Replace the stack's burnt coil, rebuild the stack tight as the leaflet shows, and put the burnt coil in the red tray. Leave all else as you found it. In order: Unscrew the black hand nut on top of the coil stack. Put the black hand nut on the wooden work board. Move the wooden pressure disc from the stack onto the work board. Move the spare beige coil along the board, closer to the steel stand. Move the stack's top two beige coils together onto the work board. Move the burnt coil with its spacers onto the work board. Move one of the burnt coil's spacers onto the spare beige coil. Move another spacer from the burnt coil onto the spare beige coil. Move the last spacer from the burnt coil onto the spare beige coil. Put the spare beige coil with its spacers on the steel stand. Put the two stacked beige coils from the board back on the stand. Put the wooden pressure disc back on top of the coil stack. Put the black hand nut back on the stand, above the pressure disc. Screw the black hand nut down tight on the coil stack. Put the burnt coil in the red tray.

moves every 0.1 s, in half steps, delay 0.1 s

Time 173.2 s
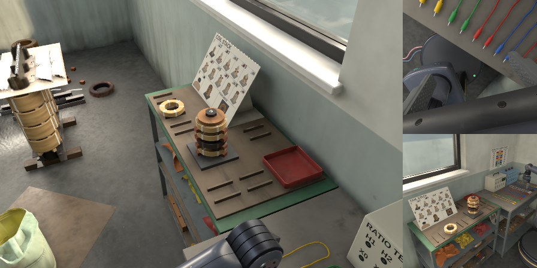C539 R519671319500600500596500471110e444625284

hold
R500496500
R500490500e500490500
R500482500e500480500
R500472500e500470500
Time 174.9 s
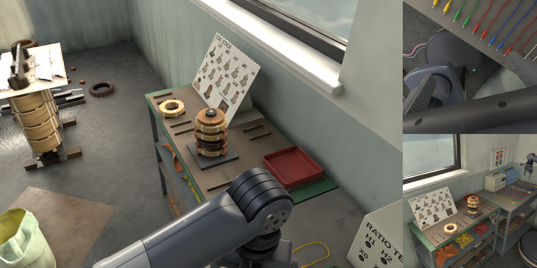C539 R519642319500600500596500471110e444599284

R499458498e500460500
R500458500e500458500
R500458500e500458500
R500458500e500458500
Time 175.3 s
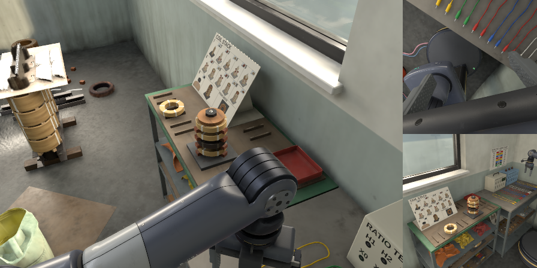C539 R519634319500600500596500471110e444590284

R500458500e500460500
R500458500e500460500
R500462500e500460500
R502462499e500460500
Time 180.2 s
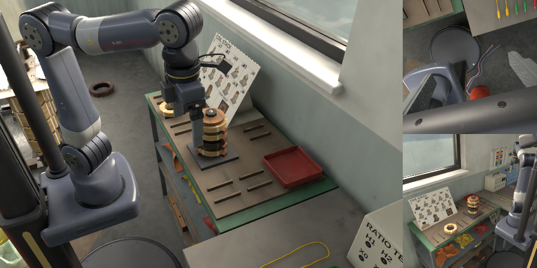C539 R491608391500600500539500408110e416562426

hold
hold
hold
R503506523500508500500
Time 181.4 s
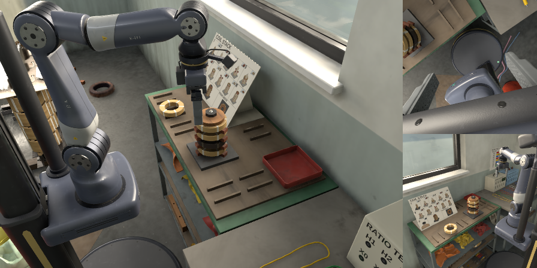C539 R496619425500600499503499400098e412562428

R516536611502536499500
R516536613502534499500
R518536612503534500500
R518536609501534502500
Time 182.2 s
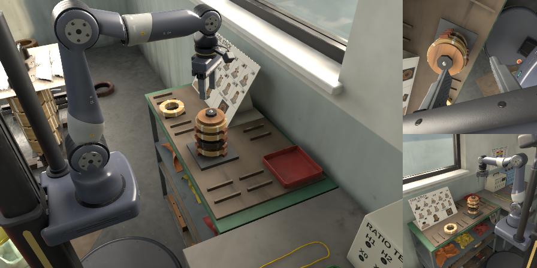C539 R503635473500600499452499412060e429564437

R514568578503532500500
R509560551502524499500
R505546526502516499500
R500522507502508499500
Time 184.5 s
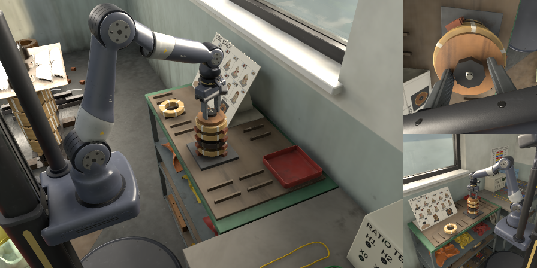C539 R505670491500600500430500429052e444571450

hold
R499498498500500500478
hold
hold
hold
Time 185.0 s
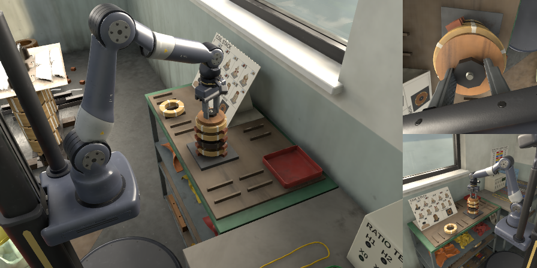C539 R506670491500600500430500429040e444571450

hold
hold
R498500497500476500500
R499500498500436500500
R498500497500406500500
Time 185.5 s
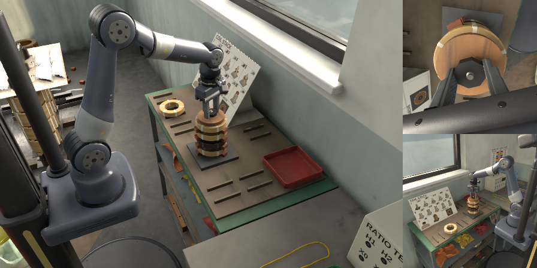C539 R506670491500600500434500425040e444571450

R498500497500396500500
R498500497500394500500
R498500497500396500500
R496500495501396502500
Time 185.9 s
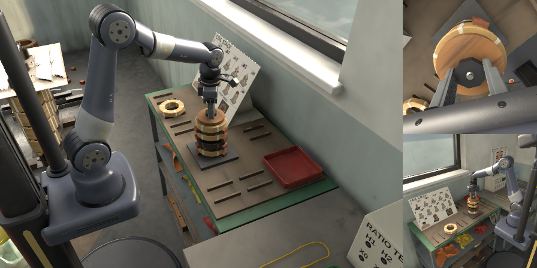C539 R506670491500600500502500400040e444571450

R496500495500396500500
R498500494500394500500
R498500494500394500500
R498500494500394500500
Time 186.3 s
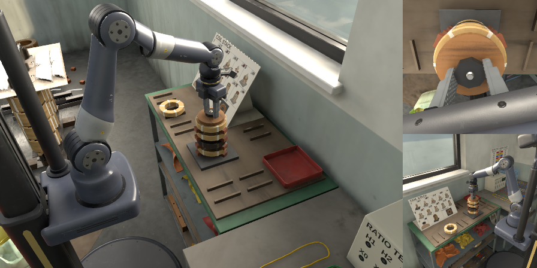C539 R506670492500600500572500430040e444571450

R498500494500396500500
R500500493500398500500
R500500493500396500500
R500500493500396500500
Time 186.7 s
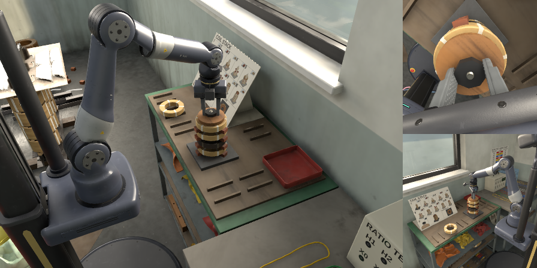C539 R505670492501600500600499501040e444571450

R500500493500394500500
R502500493500394500500
R502500493500396500500
R502500493500396500500
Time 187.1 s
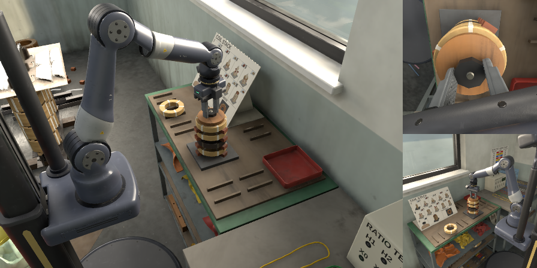C539 R505670492500600500570500572040e444571450

R502500493500396500500
R504500495500398500500
R504500495500398500500
R504500495500420500500
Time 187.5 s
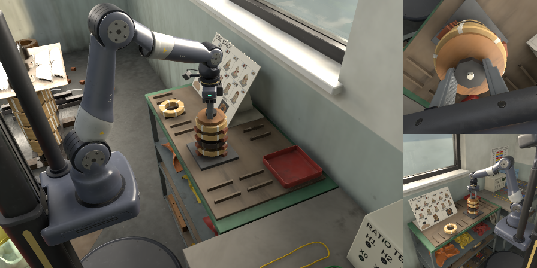C539 R505670491500600500499500600039e444571450

R504500495500460500500
hold
hold
R500500497
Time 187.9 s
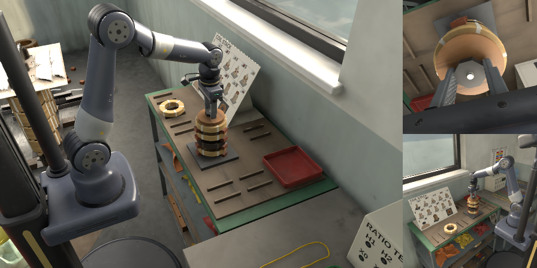C539 R505669491500600500463500593039e444571450

hold
hold
hold
R499500498500500500500
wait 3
R499500498500500500515
R499500498500500500512
hold
R500498497
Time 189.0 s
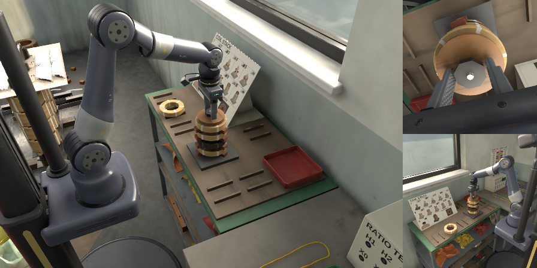C539 R505670491500600500463500593051e444571450

hold
R500498497500530500500
R502498499500576500500
R503500498500602500500
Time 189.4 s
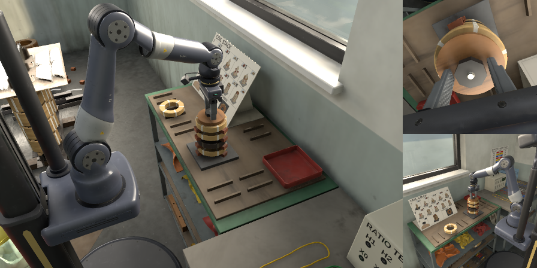C539 R505669491500600500479500598052e444571450

R500500497500608500500
R499498498500610500500
R499498498500612500500
R499498498500612500500
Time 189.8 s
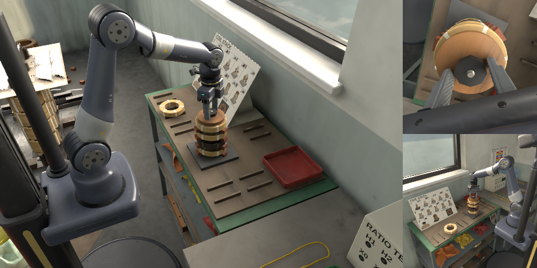C539 R505669491500600500556500583052e444571450

R499500498500614500500
R499500498500610500500
R499500498500610500500
R499498498500610500500
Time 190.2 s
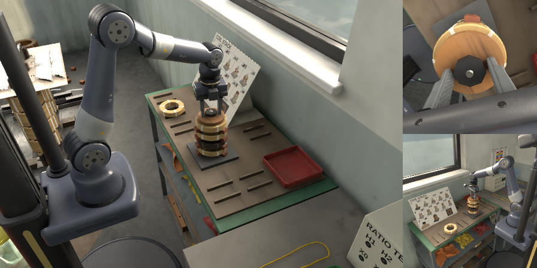C539 R505670491500600500599500513052e444571450

R499498498500612500500
R502498499500612500500
R500500497500610500500
R499500498500612500500
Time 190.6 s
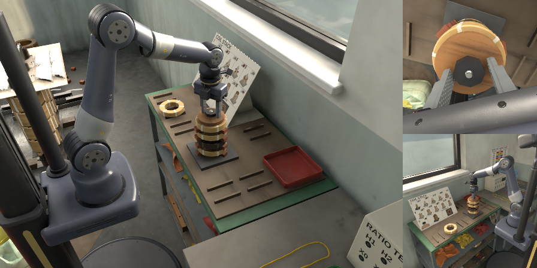C539 R506669491500600500576500435052e444571450

R499498498500610500500
R499498498500612500500
R499500498500612500500
R499500498500610500500
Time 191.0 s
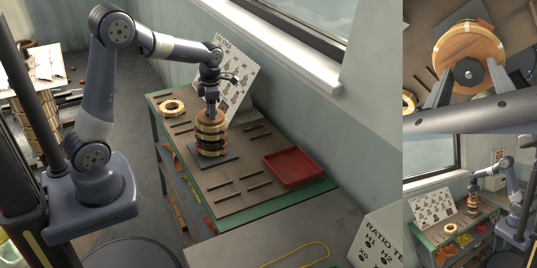C539 R505669491500600499502499400052e444571450

R499498498500612500500
R500498497502610499500
R502498499502608499500
R499500498500610500500
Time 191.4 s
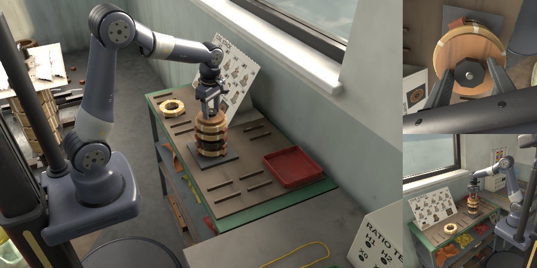C539 R506670491500600500427500432052e444571450

R499500498500610500500
R499498498500610500500
R499498498500612500500
R499498498500612500500
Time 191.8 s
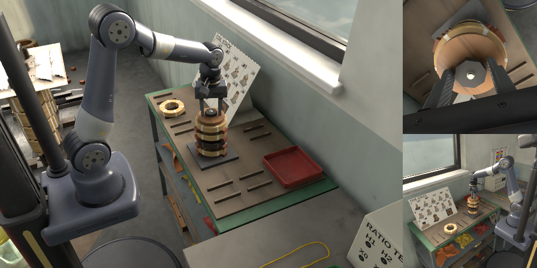C539 R505669491500600500400500507052e444571450

R499500498500612500500
R499500498500582500500
R499500498500536500500
hold
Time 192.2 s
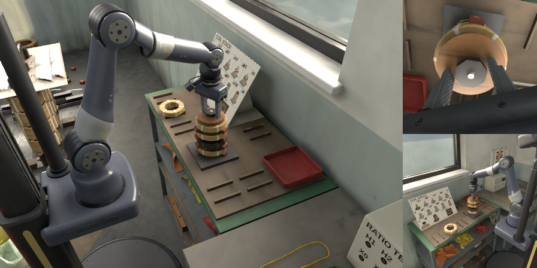C539 R505670491500600500427500568052e444571450

hold
R499498498500500500478
hold
hold
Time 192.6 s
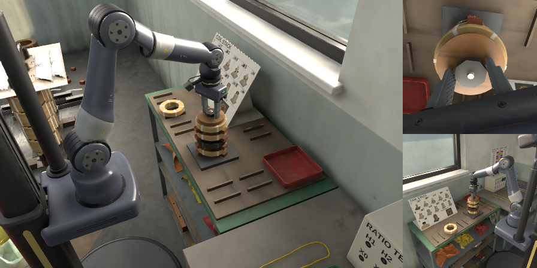C539 R505670491500600500428500569044e444571450

hold
R500498497500488500500
R500498497500448500500
R500498497500410500500
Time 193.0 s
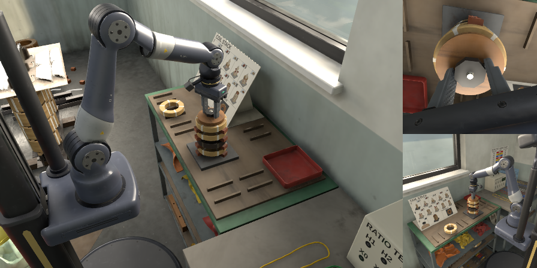C539 R505670491500600500422500563043e444571450

R500498497502394499500
R500498497502390499500
R500498497500390500500
R500498497500390500500
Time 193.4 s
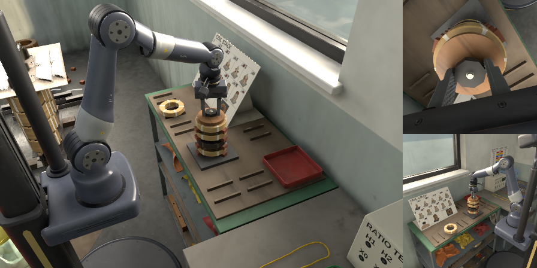C539 R505670491500600500400500498043e444571450

R500498497500388500500
R500498497500390500500
R499498498500388500500
R499498498500388500500
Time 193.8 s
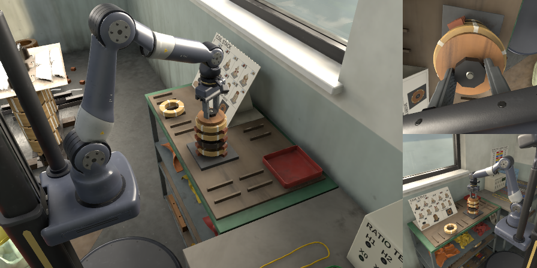C539 R505670491500600500441500419043e444571450

R498498497501386502500
R499498496501388502500
R499498496500392500500
R499498496500390500500
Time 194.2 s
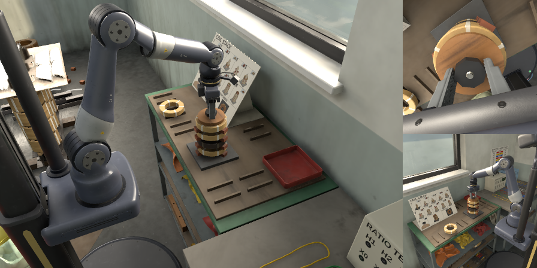C539 R506669491500600500512500401043e444571450

R499498496501388502500
R499498496501390502500
R499498496501386502500
R499498496501390502500
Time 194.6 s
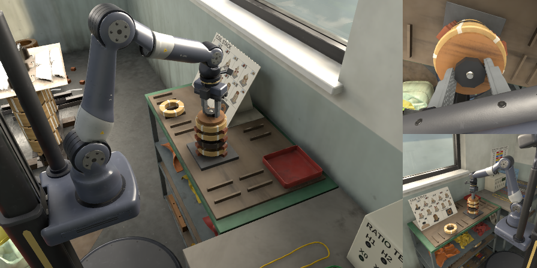C539 R505669492501600500587499451043e444571450

R499498496501392502500
R501498494501390502500
R501498494500390500500
R501498494498386501500
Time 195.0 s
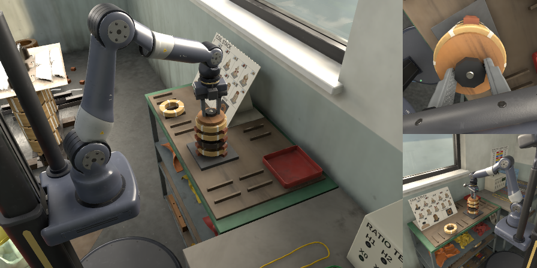C539 R505669492501600500595499531043e444571450

R501498494498388501500
R501498494500390500500
R501498494500388500500
R501498494500388500500
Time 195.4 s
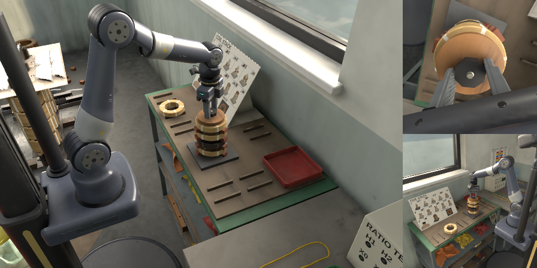C539 R505669492500600501541499591043e444571450

R502498496500390500500
R502498496500398500500
R502498496500438500500
hold
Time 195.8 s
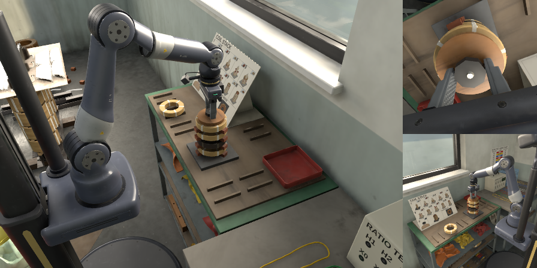C539 R505669491500600500467500594043e444571450

hold
R500500497500500500500
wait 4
R499500498500500500500
hold
hold
hold
R500500497500500500514
R500500497500500500509
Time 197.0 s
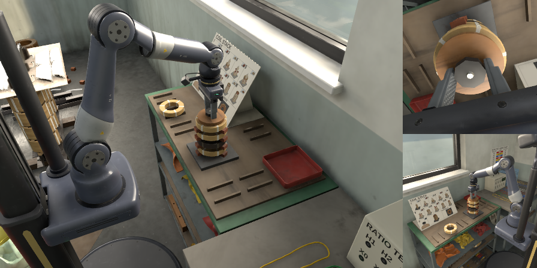C539 R505669491500600500463500593043e444571450

hold
R499498498
R499498498500516500500
R500498497500558500500
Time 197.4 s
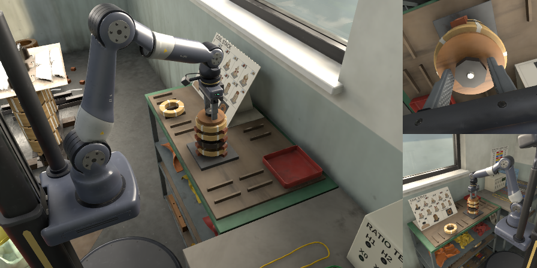C539 R505669491500600500463500593052e444571450

R500498497500594500500
R500498497500608500500
R499498498500610500500
R499498498500610500500
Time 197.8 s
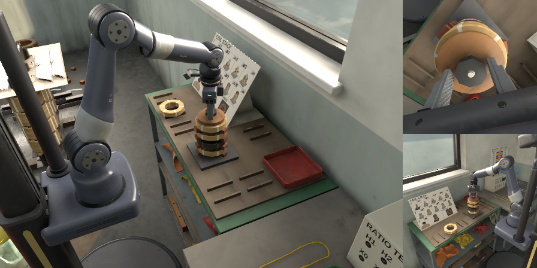C539 R505669491500600500522500598052e444571449

R499498498498610501500
R499500498498610501500
R500500500500610500500
R500498500500610500500
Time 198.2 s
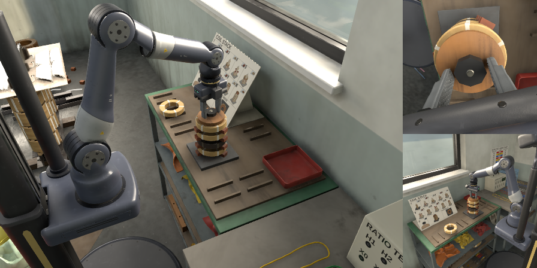C539 R505669491500600500587500549052e444571450

R500498497500610500500
R500500497500612500500
R499500498500610500500
R499498498500610500500
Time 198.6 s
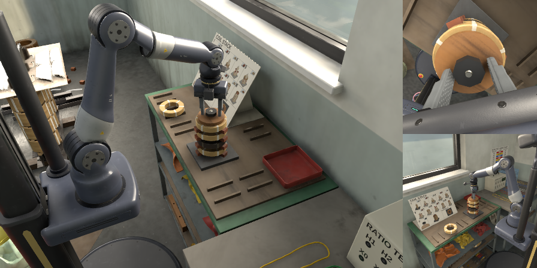C539 R506669491500600500595500469052e444571450

R499498498500610500500
R499498498500610500500
R499500498500610500500
R499500498500612500500
